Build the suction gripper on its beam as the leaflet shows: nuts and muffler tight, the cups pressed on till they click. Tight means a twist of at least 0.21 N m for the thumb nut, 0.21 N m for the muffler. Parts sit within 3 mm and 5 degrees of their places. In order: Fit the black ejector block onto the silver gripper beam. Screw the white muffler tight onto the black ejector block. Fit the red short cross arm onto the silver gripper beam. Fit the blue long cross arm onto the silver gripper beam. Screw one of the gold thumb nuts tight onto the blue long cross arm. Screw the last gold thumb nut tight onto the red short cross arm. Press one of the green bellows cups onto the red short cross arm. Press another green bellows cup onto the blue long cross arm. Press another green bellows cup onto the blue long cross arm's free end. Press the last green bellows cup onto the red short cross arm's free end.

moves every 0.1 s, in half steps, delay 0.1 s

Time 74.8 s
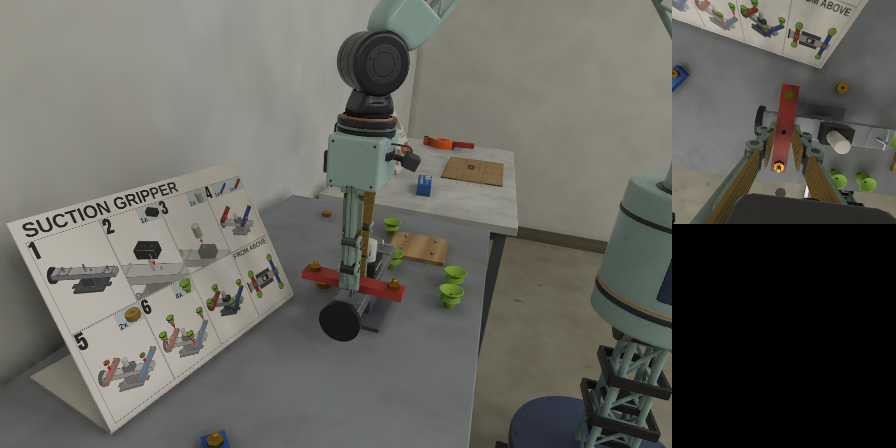C522 R514592420500600500533500594031e589419444

R500510500
R500510500
R502508500
R502508500
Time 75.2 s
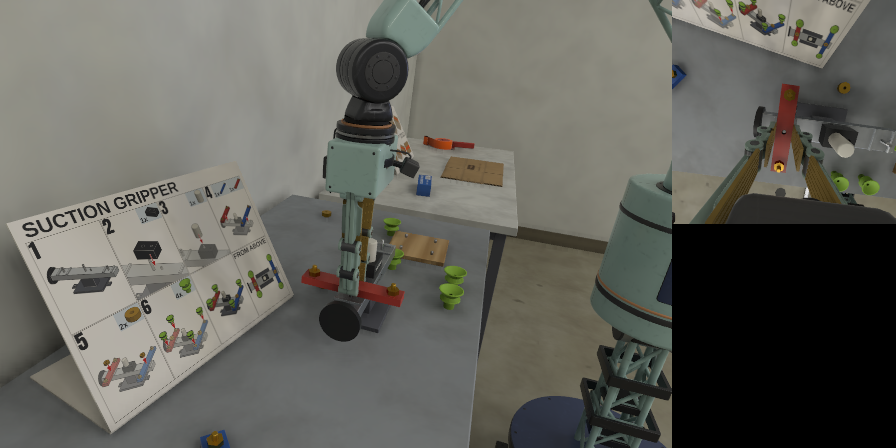C522 R514594420500600500533500594031e588420444

R500508500
R500510500
R500508500
R500506500
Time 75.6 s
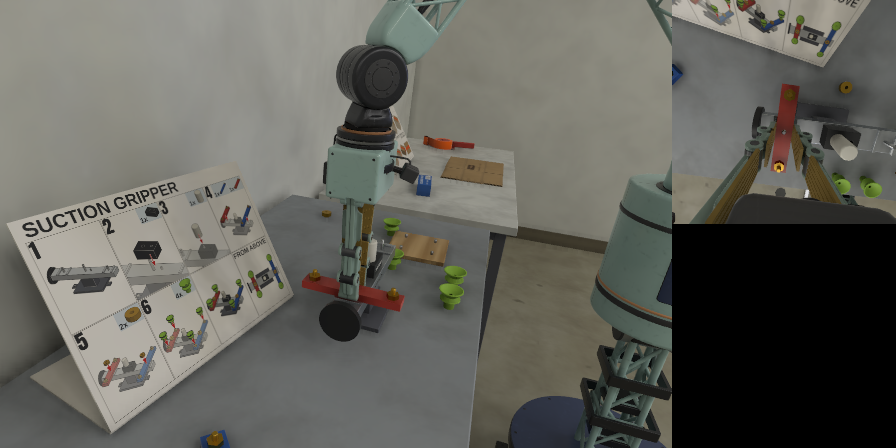C522 R514596420500600500533500594031e587422444

R500504500
hold
hold
R500498500
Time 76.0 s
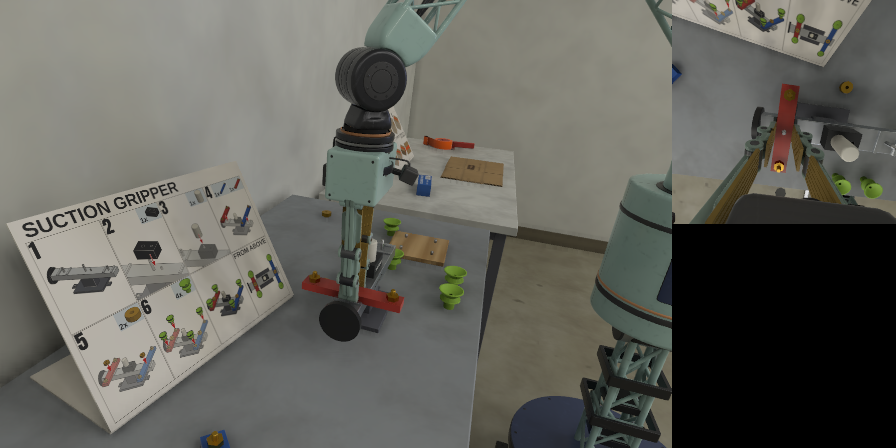C522 R514597420500600500533500594031e586422443

hold
hold
hold
R500500500500500500513
hold
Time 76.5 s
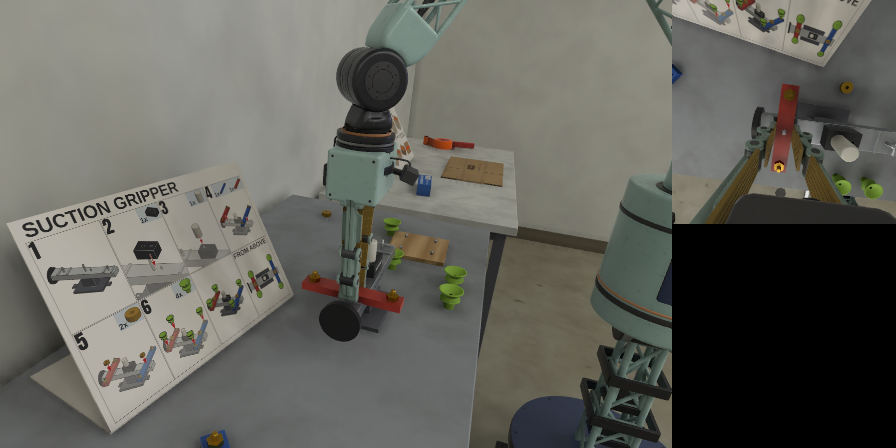C522 R514597420500600500533500594031e587422444

hold
hold
hold
hold
R498480498
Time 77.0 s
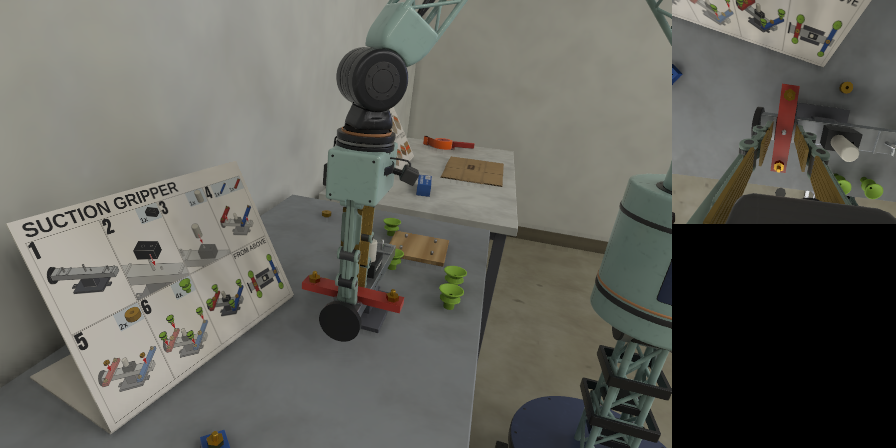C522 R514597420500600500533500594044e587422444

R497462494
R491452475500502500500
R485462454500506498500
R474484428502512498500
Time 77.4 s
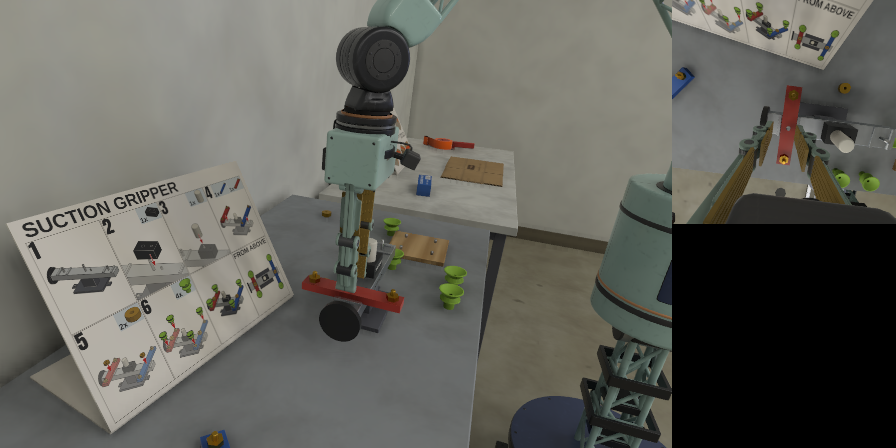C522 R512589416499600499535501594044e589419443

R468504412502518500500
R464520399500524500500
R464520397498526500500
R464518397498528502500
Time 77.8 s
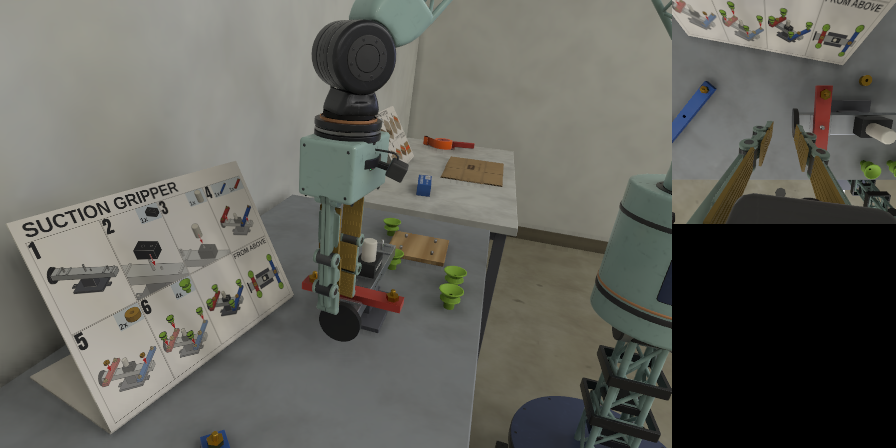C522 R506589398501600501548499588044e587426433

R464520395498528502500
R464520395498528504500
R462520395498528504500
R464520395498526504500
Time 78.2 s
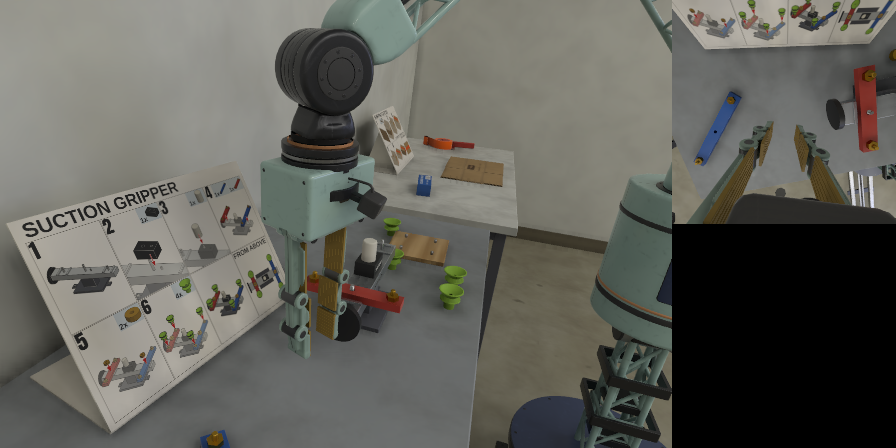C522 R498593376501600501565498576044e584439420

R462522395498526504500
R462522397496528503500
R462520397496528503500
R464520397498526504500
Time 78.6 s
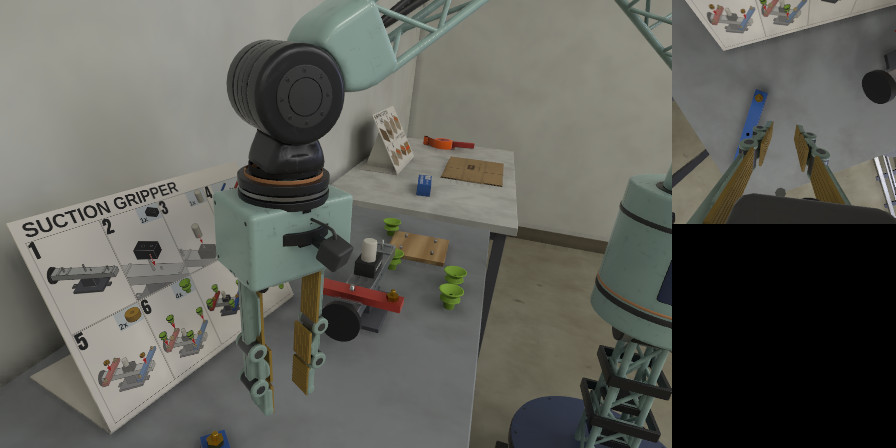C522 R490596354501600501579498561044e580457408

R464522397498526504500
R468534412496520503500
R476544435496512503500
R486542462496506503500
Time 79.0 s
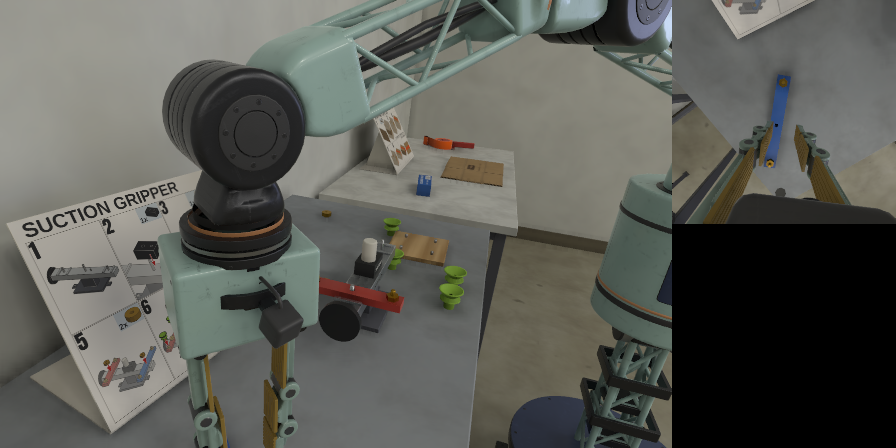C522 R483601335501600502588498547044e577482397

R492534483
R496522498
R496514500
hold
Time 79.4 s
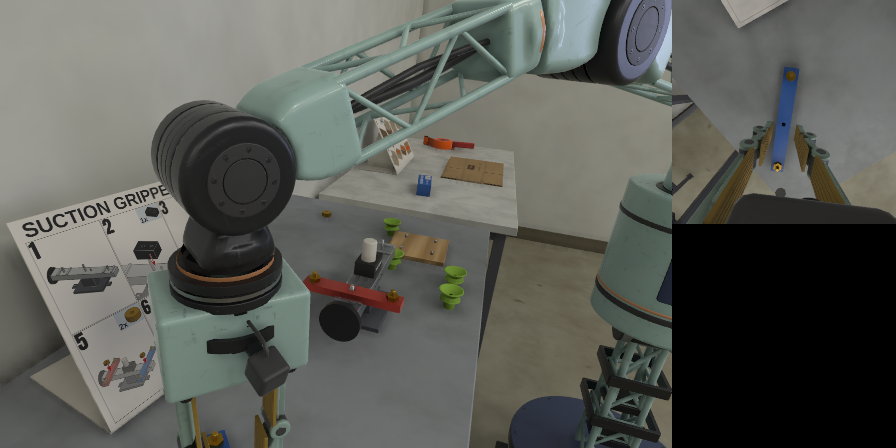C522 R482608331501600501589499545044e576492394

R500502500
hold
hold
R498514502
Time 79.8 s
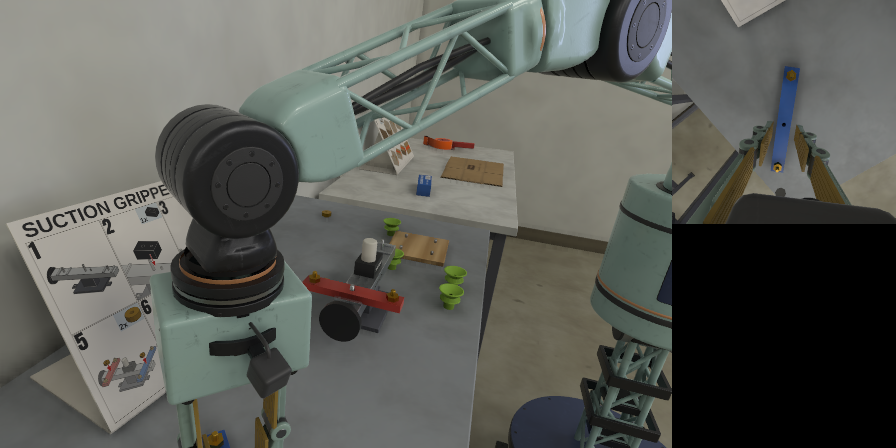C522 R482608331500600500589500545044e576491394

R498528502
R498540502
R500538500
R500530500
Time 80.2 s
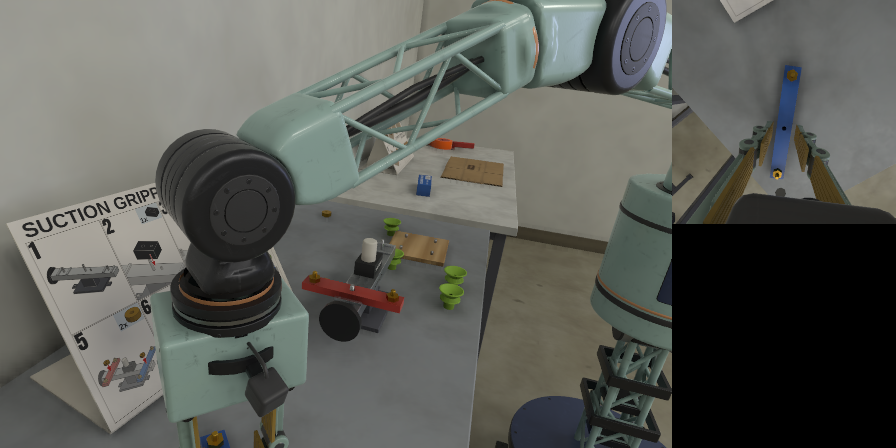C522 R481614331500600500589500545044e576495394

R500520500500502500477
R500510500
hold
hold
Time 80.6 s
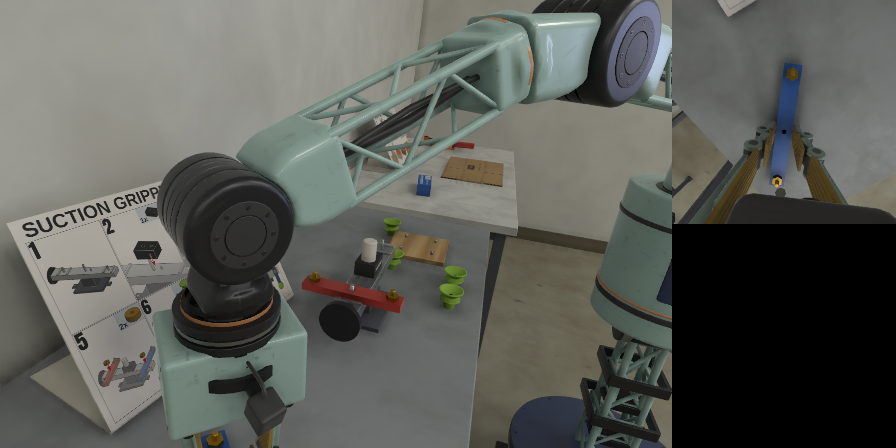C522 R481618331500600500589500545031e575498394

hold
hold
hold
R502480502
R503458508
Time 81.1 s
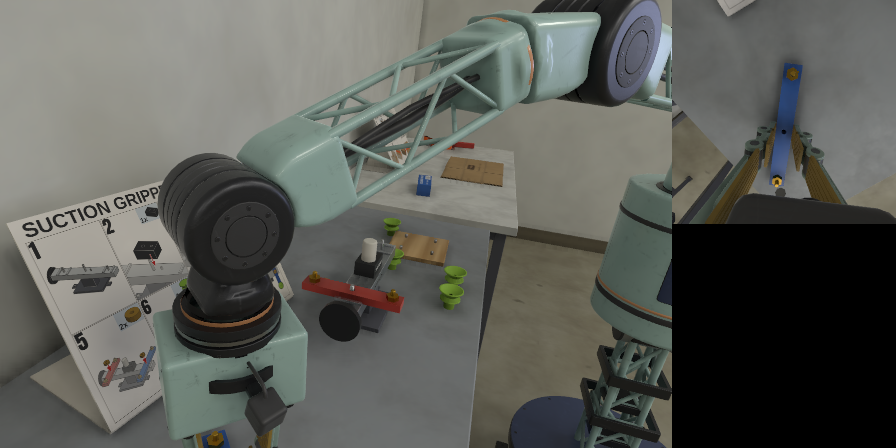C522 R481618331500600500589500545031e575498394

R510438531500498502500
R519438557500496500500
R529448580500492498500
R535456595500488496500
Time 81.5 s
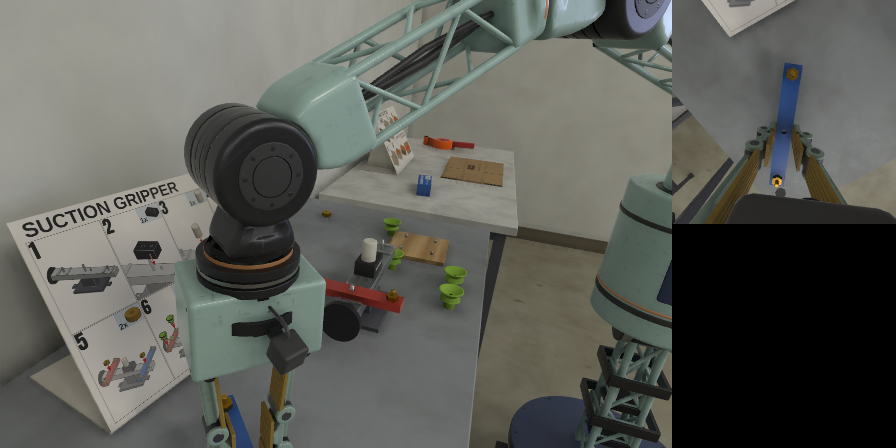C522 R484607340498600499588502547031e577480398

R536464601502486496500
R536462603502486496500
R536462601504484497500
R536462601504484497500
